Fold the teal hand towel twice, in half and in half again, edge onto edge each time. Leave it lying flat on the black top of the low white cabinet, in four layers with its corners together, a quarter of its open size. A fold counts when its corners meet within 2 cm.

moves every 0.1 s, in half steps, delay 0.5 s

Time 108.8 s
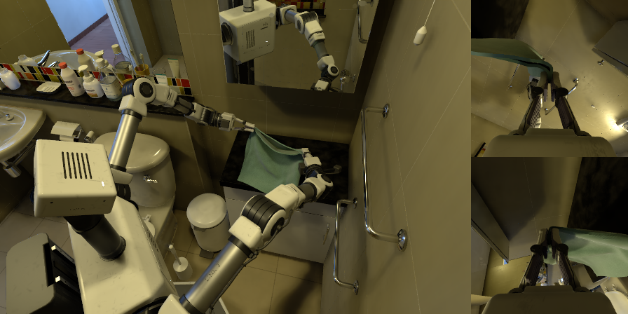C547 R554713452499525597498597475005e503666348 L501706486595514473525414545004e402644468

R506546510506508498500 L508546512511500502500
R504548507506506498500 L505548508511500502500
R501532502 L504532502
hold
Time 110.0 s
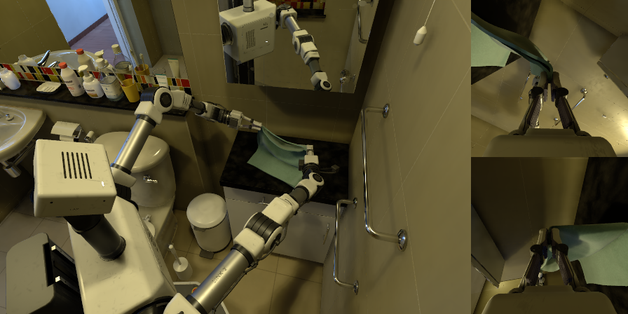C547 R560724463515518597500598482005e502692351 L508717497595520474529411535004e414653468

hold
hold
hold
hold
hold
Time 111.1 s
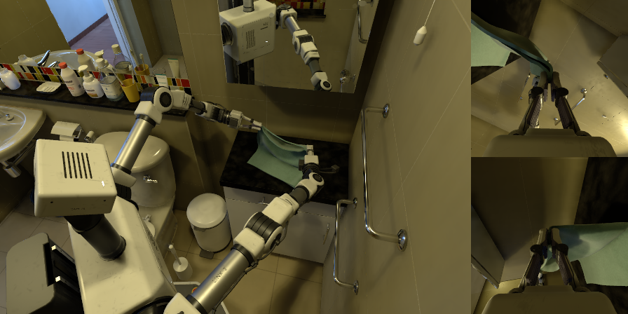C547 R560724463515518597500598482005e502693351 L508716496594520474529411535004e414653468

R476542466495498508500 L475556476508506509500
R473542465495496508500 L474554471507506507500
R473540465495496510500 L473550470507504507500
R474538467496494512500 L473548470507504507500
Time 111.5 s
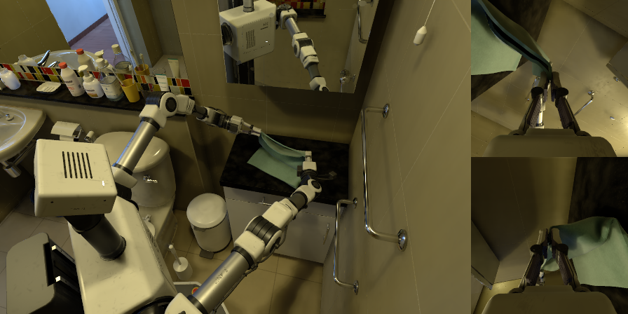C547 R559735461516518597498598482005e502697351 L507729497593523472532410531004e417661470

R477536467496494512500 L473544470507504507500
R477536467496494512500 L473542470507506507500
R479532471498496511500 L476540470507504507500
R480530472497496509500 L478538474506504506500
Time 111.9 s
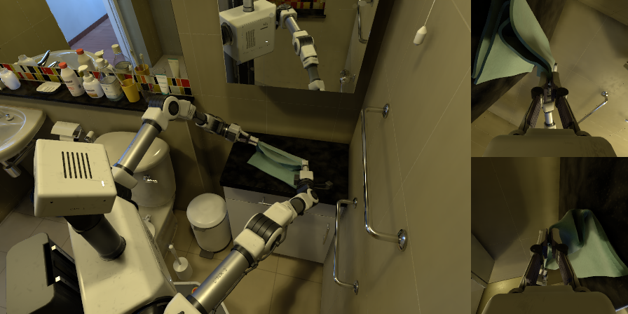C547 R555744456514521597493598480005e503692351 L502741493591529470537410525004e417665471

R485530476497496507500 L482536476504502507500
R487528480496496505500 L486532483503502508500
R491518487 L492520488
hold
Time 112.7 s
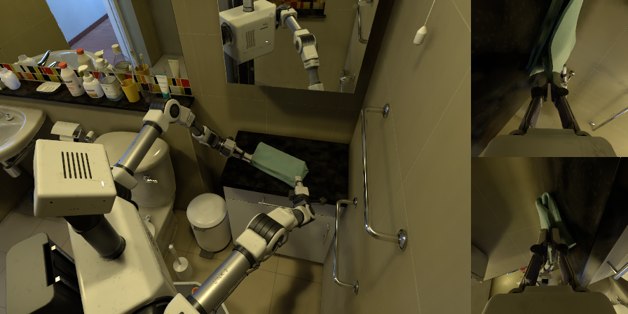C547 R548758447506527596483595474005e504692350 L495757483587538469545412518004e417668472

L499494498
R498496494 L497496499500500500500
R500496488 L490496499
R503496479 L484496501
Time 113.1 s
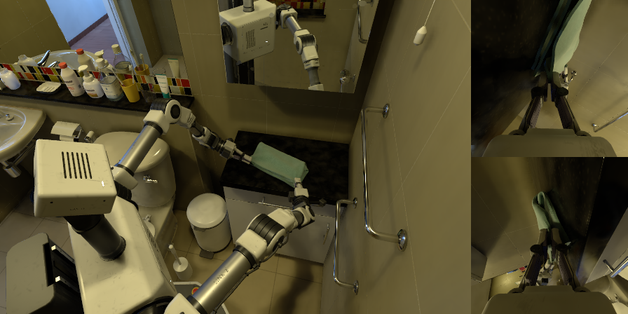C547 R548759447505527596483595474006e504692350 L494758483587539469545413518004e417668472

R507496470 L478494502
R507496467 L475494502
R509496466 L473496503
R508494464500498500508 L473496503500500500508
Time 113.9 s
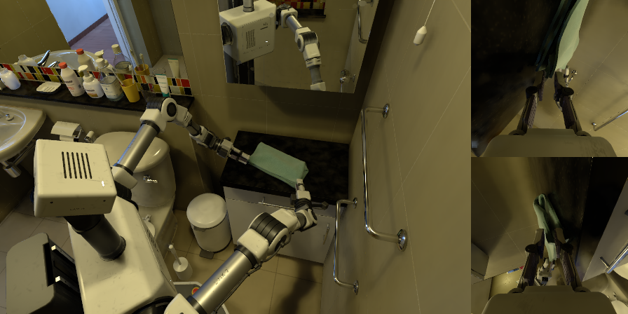C547 R549758441506527596483595474017e507687348 L490757484587539469545413517017e412667474

R469446441496494505500 L441446479500482504500
R463440443496494505508 L443438475499480506508
R457434444496492505500 L446434471496478505500
R459438448496492505500 L448438471496480505500
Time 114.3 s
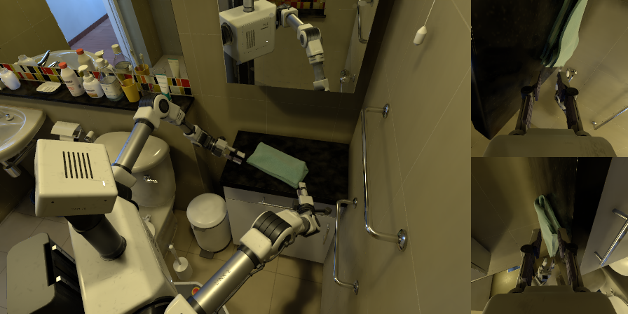C547 R550755433505528596483595473033e508678346 L482754485588540474545412517033e398663476

R471458466 L468458480497488502500
R487482484 L488480493500494500500
hold
L502498499
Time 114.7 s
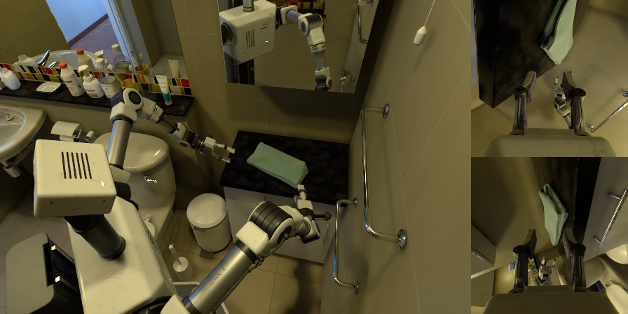C547 R544745421502530595480594471050e506661343 L470744481589543485545413522050e367662477

hold
hold
hold
hold
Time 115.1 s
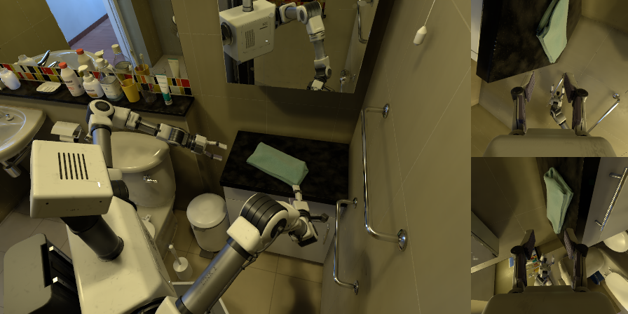C547 R539738416499532595480593469050e504654341 L465738478590544492544414527050e351671475

L523506506507512500484
L550514518514524500468
L573518522519532497500
L575520521519532497484
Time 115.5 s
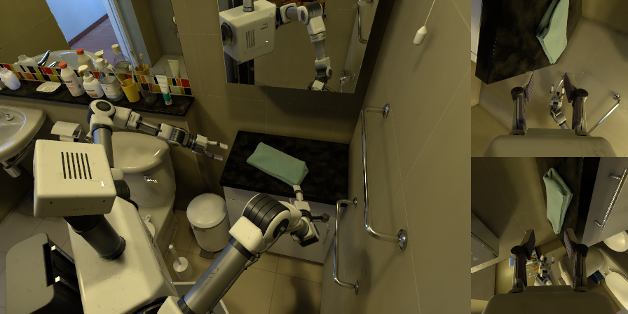C547 R539738416499532595480593469050e504654341 L465738479590544492544415527050e351671475

L567522519518530498500
L561522518518528498494
R496496498 L555528515516524499500
L550534511514520500500
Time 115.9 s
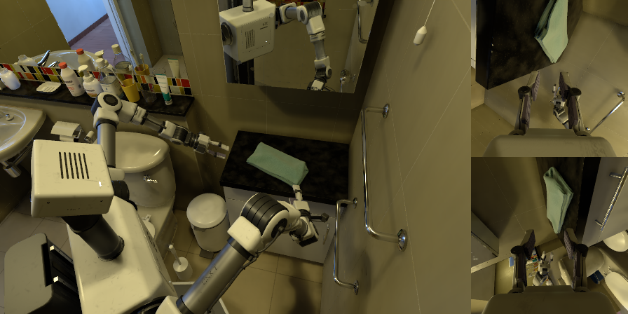C547 R539738416499532595480593469050e504654341 L471739481589544485546413517017e375657476

L539538508513514501500
L526536507510508501500
L513532506
L504530502503500501500
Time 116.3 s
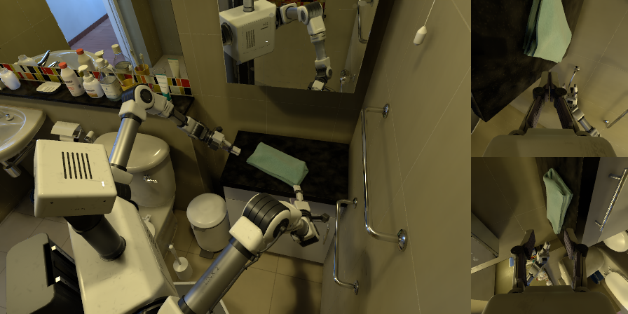C547 R539738416499532595480593469050e504654342 L485744485585545472546411497000e402657474

L501528502
L500524500
L500514500
hold
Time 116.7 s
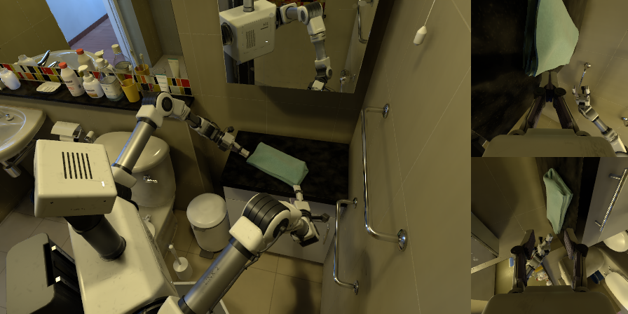C547 R539738416499532595480593469050e504654342 L493752487581548468546412486000e414663472

hold
hold
hold
L498478497
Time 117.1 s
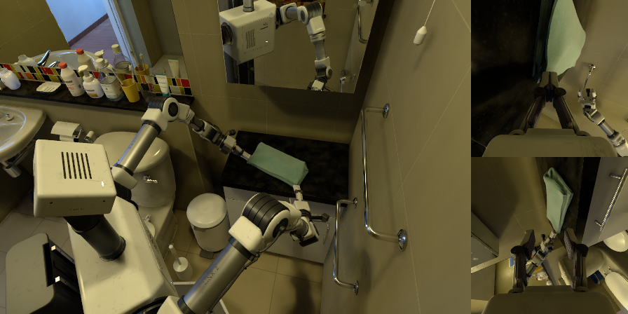C547 R539738416499532595480593469050e504654341 L493758488581549468547413486000e417667472

L493458497500500500510
L485448495497496499507
L473450491494492499516
L454454487488486496500
L437458483482482495520
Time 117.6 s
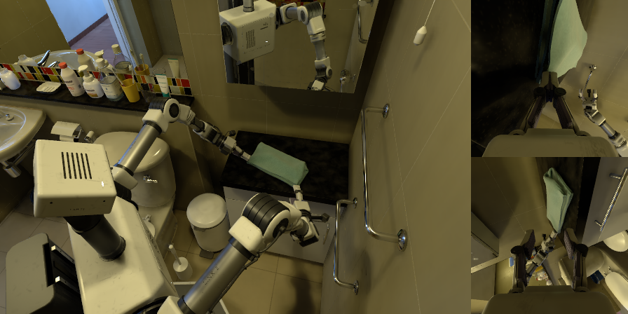C547 R539738416499532595480593469050e504654341 L493758488581549468547413486000e416666472

L428460480478478495500
L425460477478476495513
L425460477478476495500
L431464478481478496500
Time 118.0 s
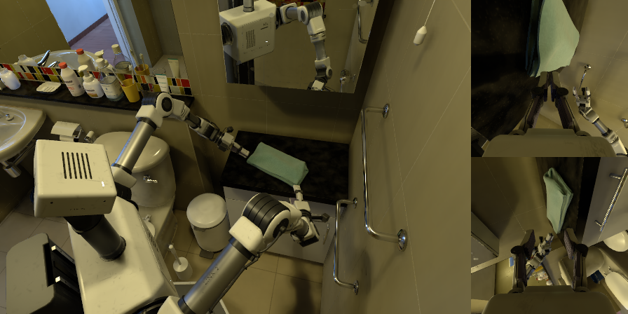C547 R539738416499532595480593469050e504654341 L489749487583547470546412490015e405659473

L454476484486486497500
L480488491
hold
hold
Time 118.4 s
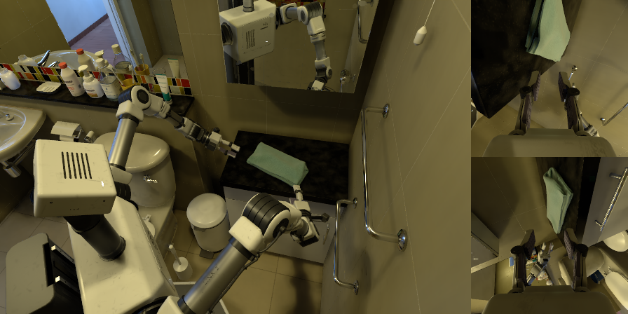C547 R539738416499532595480593469050e504654341 L476741483589541478543410510040e378658477

hold
hold
hold
L494496499
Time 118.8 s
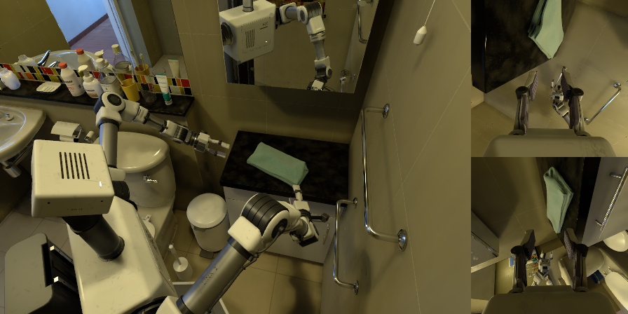C547 R539738416499532595480593469050e504654341 L468738481591537482541411520040e363663477

L493498497
hold
L496496498
hold
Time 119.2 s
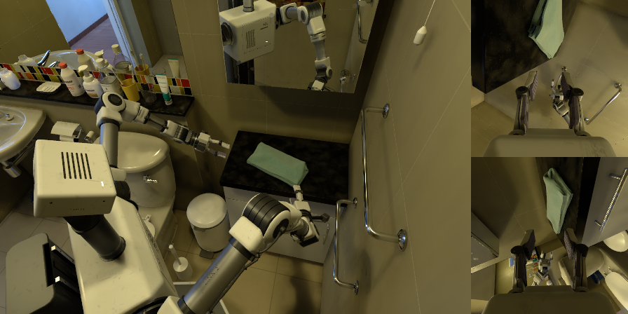C547 R539738416499532595480593469050e504654341 L468738481591537482541411520040e363663477

hold
hold
hold
hold
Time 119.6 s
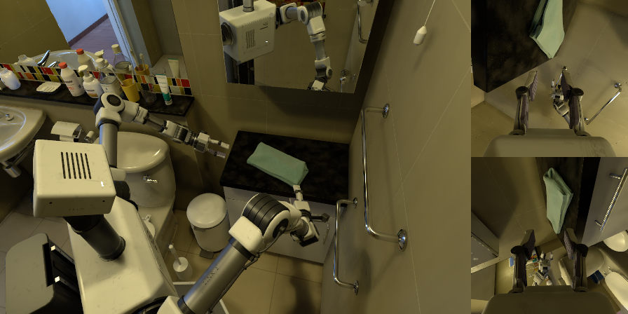C547 R539738416499532595480593469050e504654341 L468738481591538482541411520040e361664477

hold
hold
hold
hold
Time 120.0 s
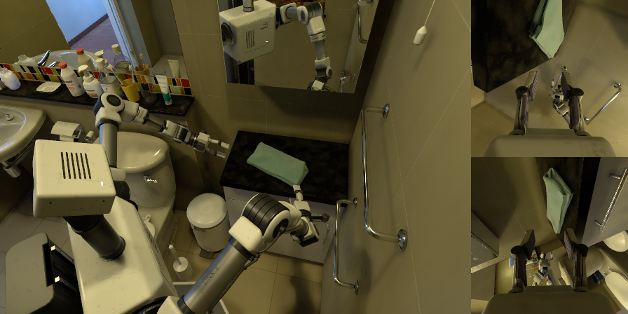C547 R539738416499532595480593469050e504654341 L468738481591538482541411520040e361664477

hold
hold
hold
hold
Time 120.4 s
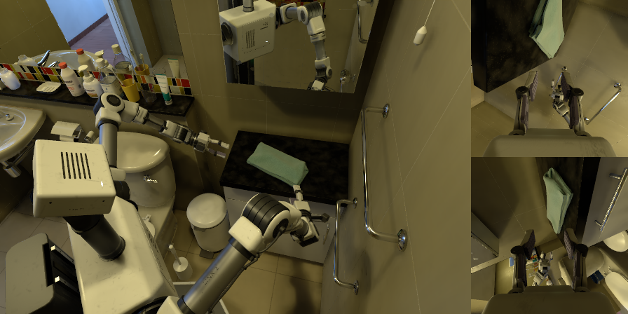C547 R539738416499532595480593469050e504654341 L468738481591538482541411520040e361664477

done
